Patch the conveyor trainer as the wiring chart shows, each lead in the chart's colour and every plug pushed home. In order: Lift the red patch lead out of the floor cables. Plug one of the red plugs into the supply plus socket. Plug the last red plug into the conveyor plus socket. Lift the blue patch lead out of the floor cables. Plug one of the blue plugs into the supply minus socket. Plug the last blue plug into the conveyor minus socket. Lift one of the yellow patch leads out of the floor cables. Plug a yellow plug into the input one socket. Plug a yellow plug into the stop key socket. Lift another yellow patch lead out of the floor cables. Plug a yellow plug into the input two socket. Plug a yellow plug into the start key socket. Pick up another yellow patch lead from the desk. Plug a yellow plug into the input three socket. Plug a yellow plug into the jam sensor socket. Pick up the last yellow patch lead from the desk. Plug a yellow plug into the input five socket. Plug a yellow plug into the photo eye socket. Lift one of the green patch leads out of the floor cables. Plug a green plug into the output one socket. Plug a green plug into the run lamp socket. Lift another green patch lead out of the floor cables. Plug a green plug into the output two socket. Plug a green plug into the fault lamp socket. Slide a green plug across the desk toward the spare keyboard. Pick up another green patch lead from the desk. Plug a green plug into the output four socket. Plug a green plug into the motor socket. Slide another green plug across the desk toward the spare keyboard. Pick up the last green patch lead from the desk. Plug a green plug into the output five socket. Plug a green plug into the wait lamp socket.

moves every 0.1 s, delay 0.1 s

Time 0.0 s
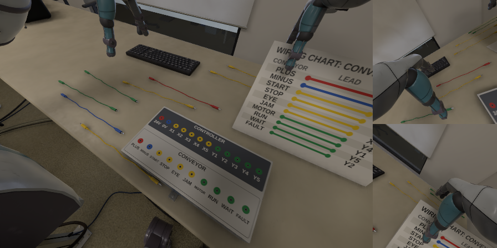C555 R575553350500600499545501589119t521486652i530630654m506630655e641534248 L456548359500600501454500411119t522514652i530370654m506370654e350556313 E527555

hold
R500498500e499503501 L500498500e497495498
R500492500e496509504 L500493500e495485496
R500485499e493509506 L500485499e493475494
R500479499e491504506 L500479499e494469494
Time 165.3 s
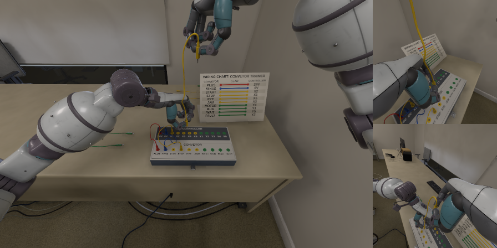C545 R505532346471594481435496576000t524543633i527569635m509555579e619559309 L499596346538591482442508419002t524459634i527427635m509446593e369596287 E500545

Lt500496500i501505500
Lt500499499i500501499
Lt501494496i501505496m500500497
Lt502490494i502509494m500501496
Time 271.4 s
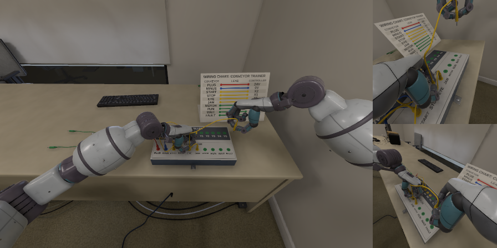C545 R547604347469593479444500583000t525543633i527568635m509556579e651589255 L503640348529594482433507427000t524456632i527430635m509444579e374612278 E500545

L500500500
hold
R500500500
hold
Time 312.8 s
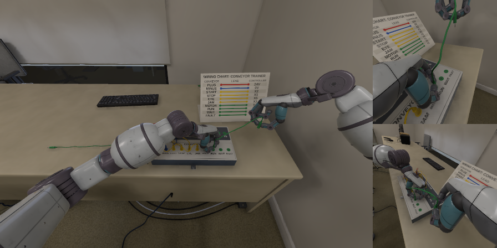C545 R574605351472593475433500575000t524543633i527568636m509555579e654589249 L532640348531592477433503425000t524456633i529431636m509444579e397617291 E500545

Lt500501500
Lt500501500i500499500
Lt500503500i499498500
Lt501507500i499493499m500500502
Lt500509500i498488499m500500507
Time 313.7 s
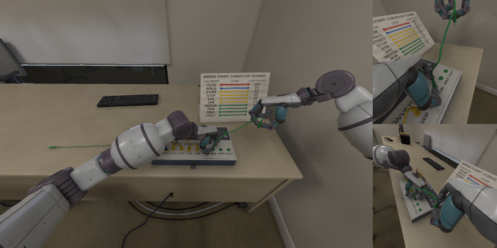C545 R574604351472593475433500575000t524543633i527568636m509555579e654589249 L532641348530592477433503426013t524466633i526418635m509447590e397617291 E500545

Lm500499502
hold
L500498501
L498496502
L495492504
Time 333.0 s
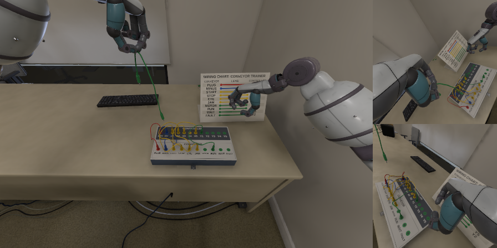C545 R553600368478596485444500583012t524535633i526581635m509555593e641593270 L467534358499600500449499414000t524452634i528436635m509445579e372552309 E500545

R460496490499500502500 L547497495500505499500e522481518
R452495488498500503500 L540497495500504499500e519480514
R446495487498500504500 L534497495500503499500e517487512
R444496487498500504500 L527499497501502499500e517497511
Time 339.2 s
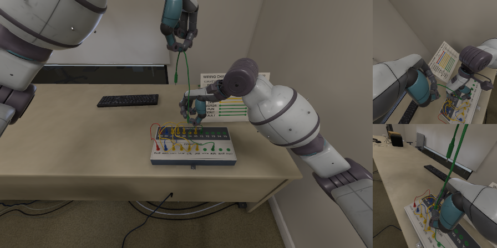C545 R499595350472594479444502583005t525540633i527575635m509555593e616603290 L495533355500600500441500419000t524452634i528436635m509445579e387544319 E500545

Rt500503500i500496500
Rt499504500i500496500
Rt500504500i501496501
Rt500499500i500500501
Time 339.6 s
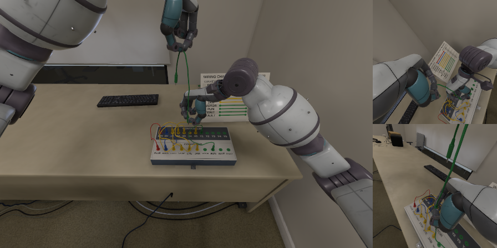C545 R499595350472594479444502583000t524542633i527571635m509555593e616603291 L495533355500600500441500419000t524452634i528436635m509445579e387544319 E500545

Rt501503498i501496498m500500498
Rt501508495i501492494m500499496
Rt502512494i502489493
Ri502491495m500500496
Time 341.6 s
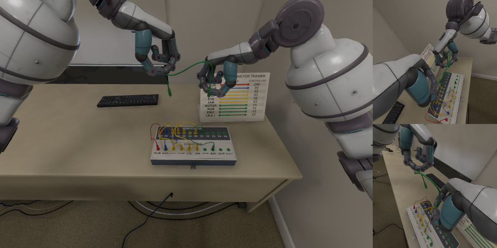C545 R516560347471594481436496577000t524544632i528570635m509556579e625587294 L483547345513598484423500437000t524452634i528436635m509445579e371563306 E500545

R486454500 L514524499493508495500
R483458500 L517521500494508496500e509516502
R483463500 L517518501495507496500
R486469500 L515514501496505497500
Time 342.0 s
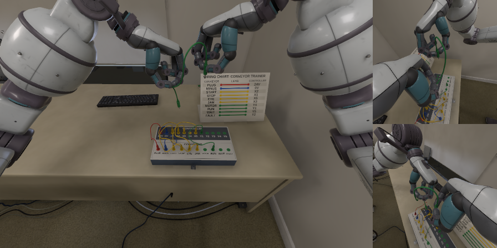C545 R510542347471594480436496576000t524544632i528570635m509556579e618575305 L489556344516595472415499447000t524452634i528436635m509445579e374571306 E500545

R489476500 L512512501497503498500
R493484500501500501500 L509508500498502498500
R496490500 L505505500
R498495500 L502502500500501499500
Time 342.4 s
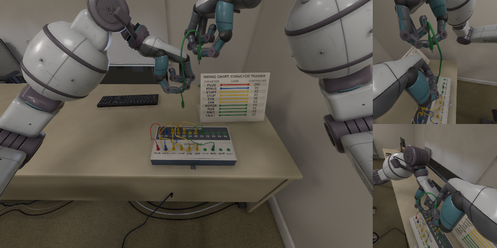C545 R506533347471594481435496576000t524544632i528570635m509556579e613568312 L493560344518593467413500451000t524452634i528436635m509445579e378575307 E500545

hold
hold
Rt503511496
hold
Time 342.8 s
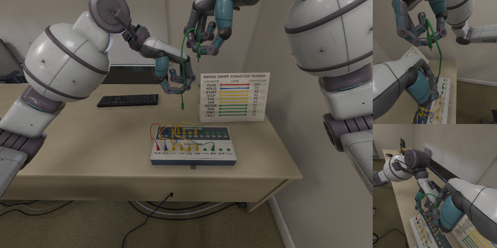C545 R505532347471594481436496576000t524544632i528570635m509556579e612567312 L494560344518593467413500451000t524452634i528436635m509445579e378576307 E500545

hold
hold
hold
hold
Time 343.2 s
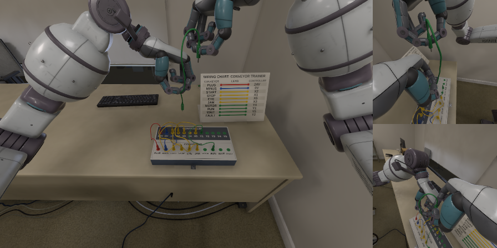C545 R506532347471594481436495576000t524544633i528570635m509556579e612567312 L493560344518593468413500451000t524452634i528436635m509445579e378576307 E500545

hold
Lt500499499i500499499m500500503
Lt500507500i499490500m500500507
Lt500512501i498484500m500501513
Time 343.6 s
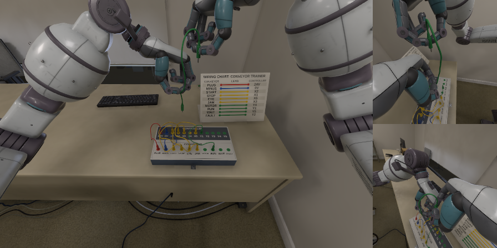C545 R506532347471594481436495576000t524544633i528570635m509556579e612567312 L493560344518593468413500451000t524453633i528433635m509445582e378576307 E500545

Li498486500m500502510
Lt500506500m499500507
hold
Lt500501499m500499501
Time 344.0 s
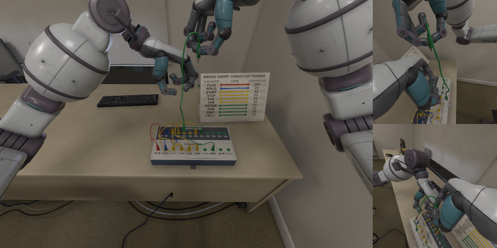C545 R506532347471594481436495576000t524544633i528570635m509556579e612567312 L493560344518593468413500451011t524464634i526419635m508446593e378576307 E500545

hold
L500501500
L500502501
L501507502
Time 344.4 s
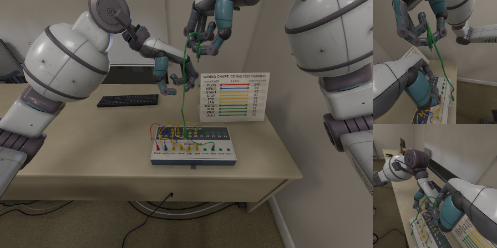C545 R506532347471594481436495576000t524544633i528570635m509556579e612567312 L493561344518593468413500451012t524464633i526419635m509445593e378576307 E500545

L502514504
L502524506
L502532507
L503539509
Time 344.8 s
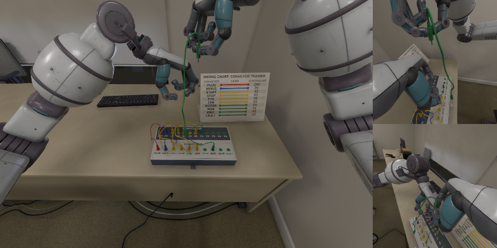C545 R506532347471594481436495576000t524544633i528570635m509556579e612567312 L494568346518593467413500451012t524464633i526419635m509445593e378579306 E500545

L504541510
L504542510
L504541509500500500500
L503537508
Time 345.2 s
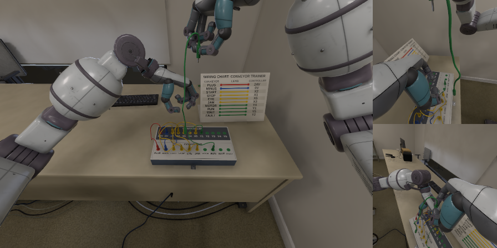C545 R506532347471594481436495576000t524544633i528570635m509556579e612567312 L496587351518593467413500452012t524464633i526419635m509445593e379589301 E500545

L503531507
L502522505
L501513503
L501505501
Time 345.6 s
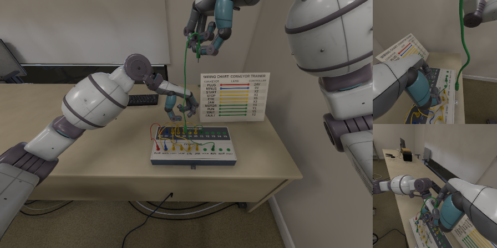C545 R506532347471594481436495576000t524544633i528570635m509556579e612567312 L497596353518592467412500452012t524464633i526419635m509445593e380593299 E500545

hold
L500500500
hold
hold
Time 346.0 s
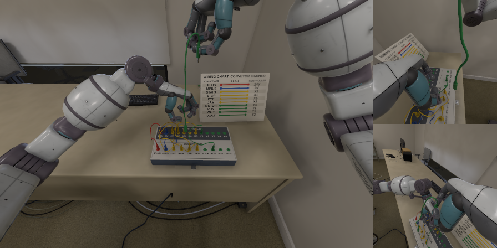C545 R506532347471594481436495576000t525544633i528570635m509556579e612567312 L497597353518593467413500451012t524464633i526419635m509445593e380594299 E500545

hold
hold
hold
hold
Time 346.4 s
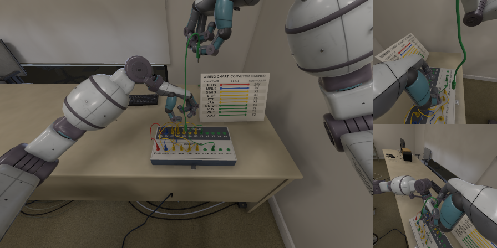C545 R506532347471594481436495576000t525544633i528570635m509556579e612567312 L497597353518593467413500451012t524464633i526419635m509445593e380594299 E500545

hold
hold
hold
hold
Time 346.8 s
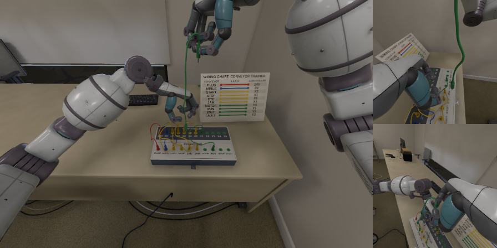C545 R506532347471594481436495576000t525544633i528570635m509556579e612567312 L497597353518593467413500451012t524464633i526419635m509445593e380594299 E500545

hold
hold
hold
hold
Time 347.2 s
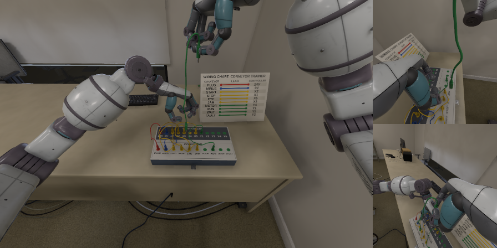C545 R506532347471594481436495576000t525544633i528570635m509556579e612567312 L497597353518593467413500451012t524464633i526419635m509445593e380594299 E500545

hold
hold
hold
hold
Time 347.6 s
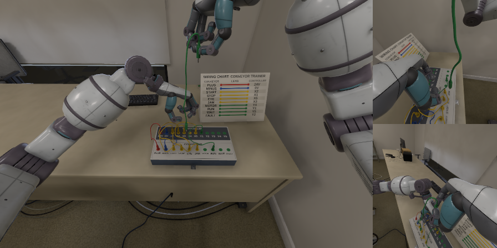C545 R506532347471594481436495576000t525544633i528570635m509556579e612567312 L497597353518593467413500451012t524464633i526419635m509445593e380594299 E500545

hold
hold
hold
hold
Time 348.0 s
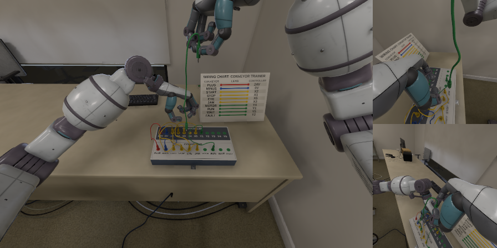C545 R506532347471594481436495576000t525544633i528570635m509556579e612567312 L497597353518593467413500451012t524464633i526419635m509445593e380594299 E500545

hold
hold
hold
hold
L500499497
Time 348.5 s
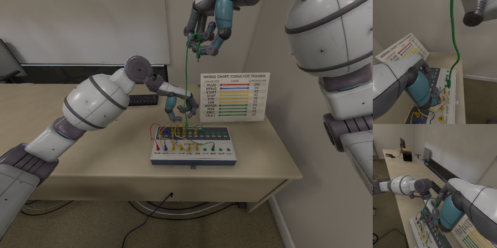C545 R506532347471594481436495576000t525544633i528570635m509556579e612567312 L497597353518593467413500451012t524464633i526419635m509445593e380594299 E500545

L499498492501500500500
L499496486502500500500
L501496481502500500500
L504497480e493499495
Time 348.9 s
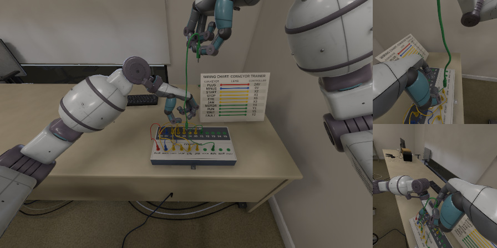C545 R506532347471594481436495576000t525544633i528570635m509556579e612567312 L497596349518593469413501451012t524464633i526419635m509445593e378594298 E500545

Rt503510495 L506499482
L506500488
L505501492
hold
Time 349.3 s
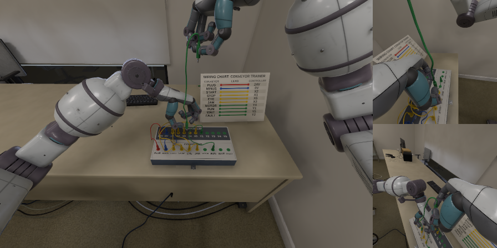C545 R506532347471594481436495576000t526544633i528570635m509556579e612567312 L499596343518593470413501451012t524464633i526419635m509445593e377594296 E500545

hold
hold
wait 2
L501500502t500497500i500503500
L501500503t500495500i501504500
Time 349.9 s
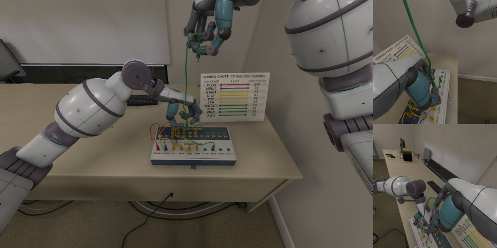C545 R506532347471594481436495576000t526544633i528570635m509556579e612567312 L499596342518593469413501452011t524464633i526420635m509445593e377594296 E500545

Li501504500
Li501504500
Lt500498500i500504500
Li500504500
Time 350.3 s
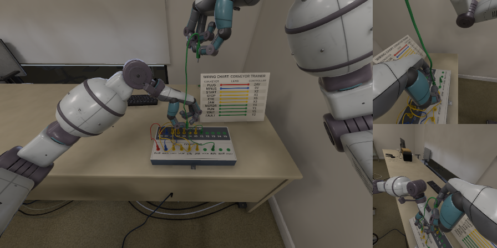C545 R506532347471594481436495576000t526544633i528570635m509556579e612567312 L500596343518593469413501452003t524459633i527425635m509445593e377594297 E500545

Lt500497500i500504500
Lt500497500i501504500
Lt500496500i501504500
Lt500499499i500502499
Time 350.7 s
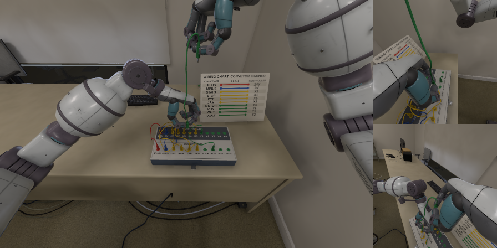C545 R506532347471594481436495576000t526544633i528570635m509556579e612567312 L499596343518593469413501452000t524457634i528429636m509445593e377594297 E500545

Lt501494497i501505497m500500497
Lt501490494i501509494m500501496
Lt502489494i502510494m500501496
Lt501489495i502511495m500500496
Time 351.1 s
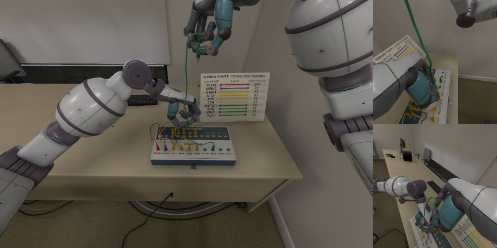C545 R506532347471594481436495576000t526544633i528570635m509556579e612567312 L499596343518593469413501452000t524456632i527430635m509446590e377594297 E500545

Lm500500496
Lm500500496
R501501500t502513494i503487492 L501500500t502487494i503513493m500500496
R504503500t502516492i503484490 L505501501500499500500t503484492i503516491m500500496
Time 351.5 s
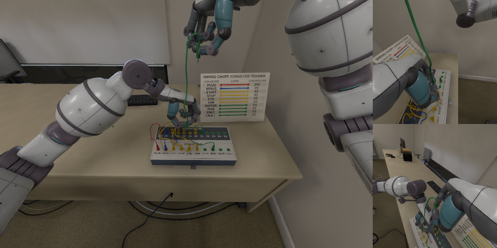C545 R506532347471594481436495576000t526544633i530569635m509556579e612567312 L500596343518593469413501452000t524456633i528430635m509446584e377594297 E500545

R510507501i501483489 L512502501501498500500t503483491i503516490m500500496
R519515501499500500500t503517492i500482488 L523504502501496500500t503482491i501517489
R528523501i502482489 L535507503500494500500m500499498
R536530502499499500500 L545509504500492500500
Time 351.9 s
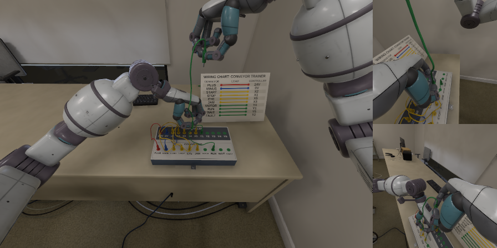C545 R513538347471594480436496576000t525544633i527569635m509556579e618572307 L509597344520593471415501447000t524455633i528430635m509446580e384596300 E500545

R541533502499499500500 L551510505501490500500
R542535502 L553510505502490499500
R542534501499500499500 L553510505502490499500
R542535501 L553511505501490499500
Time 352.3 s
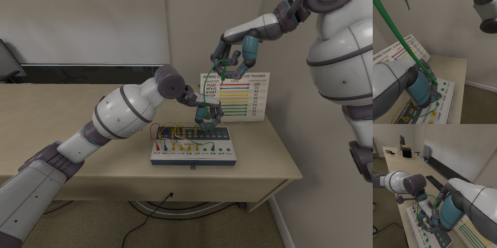C545 R527551348471593479435496576000t525544633i527569635m509556579e628579296 L527601346524593474422502437000t524455633i528430635m509445579e395600305 E500545

R542535502499499499500 L551513505501490500500
R543535502 L544519504502491500500e534510507
R543535502499499500500 L535525503502492500500
R542535502 L523536502
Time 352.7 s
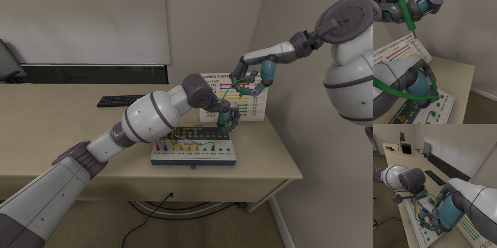C545 R545565348471593478434498575000t525544633i527569635m509556579e639585279 L547608348527594478431503428000t524455633i528430635m509445579e411604309 E500545

R541534502499500499500 L512544501501497499500
R541535502 L504547500
R541535502499499499500 L500544500
R542535502 L499535500
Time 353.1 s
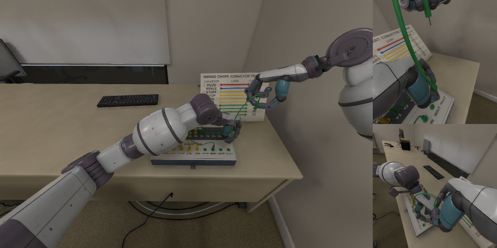C545 R565581349472593477434499575000t525544633i527569635m509556579e649589260 L552627348529594479434504425000t524455633i528430635m509445579e416614303 E500545

R543535502 L500526500
R543535502499500499500 L500515500e498503496
R541534501 L500507499
R537531502499499499500 L499502500
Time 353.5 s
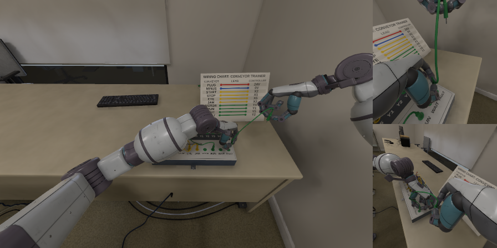C545 R580594350472593476434499575000t525544633i527569635m509556579e653589250 L552634348529594480434504425000t524455633i528430635m509445579e415617301 E500545

R531526501
R522518501
R514511501
R506505500 Lt505482491m500499499
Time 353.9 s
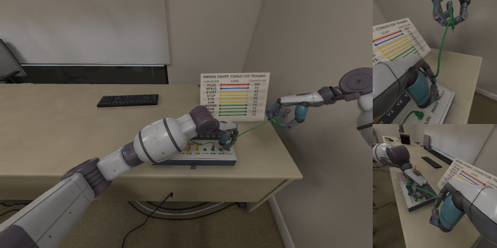C545 R592604350472593475433500574000t525544633i527569635m509556579e655589244 L552635348529594480434504425000t524455633i528430635m509445579e414617300 E500545

R502502500
hold
R500500500
hold
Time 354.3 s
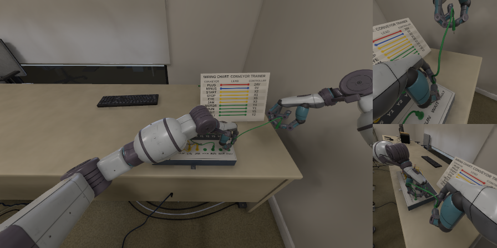C545 R593605350473593475433500574000t525544633i527569635m509556579e655589243 L552635348529594480434504425000t525455633i528430635m509444579e414617300 E500545

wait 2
L500501500
L499502500499500500500
L498502499
L498502499498500500500
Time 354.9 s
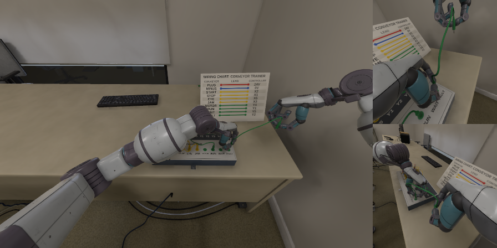C545 R593605350473593475433500574000t525544633i527569635m509556579e655589243 L551635348529593479434503425000t525455633i528430635m509444579e414617300 E500545

L498503500
L499505500
L499506500
L500507500
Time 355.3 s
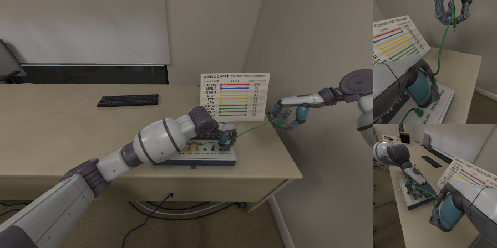C545 R593605350473593475433500574000t525544633i527569635m509556579e655589243 L551637348529593478434502425000t525455633i528430635m509444579e414617300 E500545

L500506500
L500506500
L500508500
L500509500
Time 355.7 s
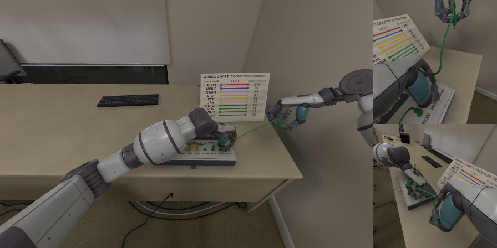C545 R593605350473593475433500574000t525544633i527569635m509556579e655589243 L551639348529593478434503425000t525455633i528430635m509444579e414618299 E500545

L500509499
L500510499
L500511499
L500513499
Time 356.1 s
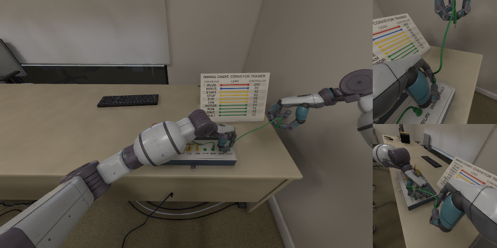C545 R593605350473593475433500574000t525544633i527569635m509556579e655589243 L551640348529593478434503425000t526456633i528430635m509444579e414619299 E500545

L501513499
L500501501500500500500t501482491i503517491
L500500500
hold
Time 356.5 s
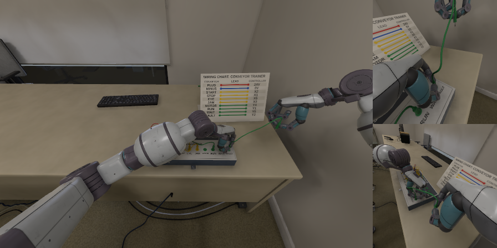C545 R593605350473593475433500574000t525544633i527569635m509556579e655589243 L551641348529593478434503425000t525456633i527430635m509444579e414619298 E500545

hold
L500502500
hold
L500500500
hold
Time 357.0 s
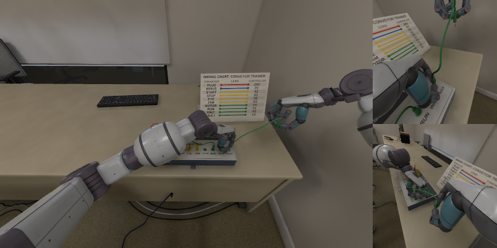C545 R593605350473593475433500574000t525544633i527569635m509556579e655589243 L551641348529593478434503425000t525455633i527430635m509444579e414619298 E500545

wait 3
Lt501491496i502508496
Lt500501500i500501500
Li500499500
Lt500501500
Lt500501500i500499500
Lt500501500i500499500
Lt500505500i499494500m500500501
Rt502518491 Lt500510500i499489499m500501507
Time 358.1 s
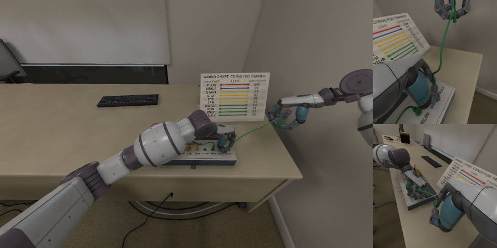C545 R593605350473593475433500574000t525544633i527569635m509556579e655589243 L551641348529593478434503425002t525458633i527428636m509444579e414619298 E500545

Lt500508500m500502509
Lt499503500i499496500m500502509
Lt500499500m500500507
Li500501500
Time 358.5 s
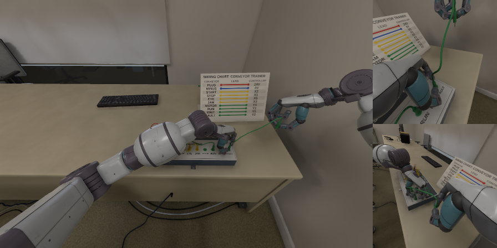C545 R593605350473593475433500574000t525544633i527569635m509556579e655589243 L551641348529593478434503425013t524466633i526418635m509446589e414619298 E500545

Lt500499500m500499503
hold
hold
L499499500
L497495502
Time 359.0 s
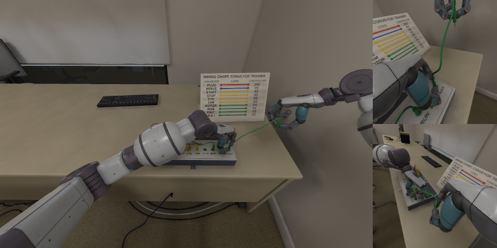C545 R593605350473593475433500574000t525544633i527569635m509556579e655589243 L551640348529593478434503425012t524465633i526419635m509445593e414619298 E500545

L494491504
L490486507
L486483510
L485476511
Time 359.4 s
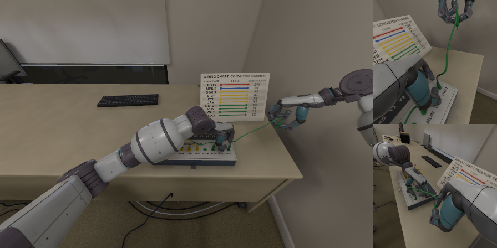C545 R593605350473593475433500574000t525544633i527569635m509556579e655589243 L547635351529593478434503425012t524465633i526419635m509445593e411616299 E500545

L484470512
R499500501 L485462511
R497499502 L487456509
R490495507 L488452508e494475517
